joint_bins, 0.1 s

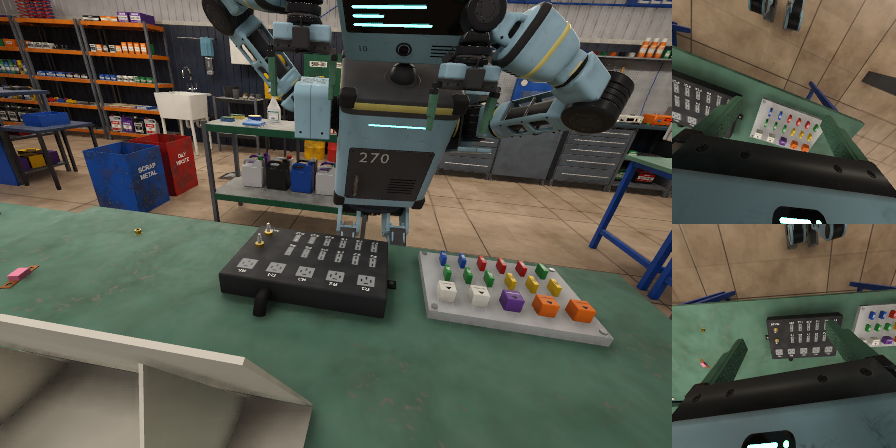R joints 20 136 43 114 -37 92 -133, 349 -251 336, 0 0 -100, 0 100 0, 110. L joints 133 24 -61 113 -62 115 -81, 353 93 286, 0 0 -100, 0 100 0, 110. Torso joints 380. Base. Camera 1050 -175 371, -90 2 -44, -1 100 6

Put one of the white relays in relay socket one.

128 128 128 128 128 128 128 255 128 128 128 128 128 128 128 255 128 134 119 125
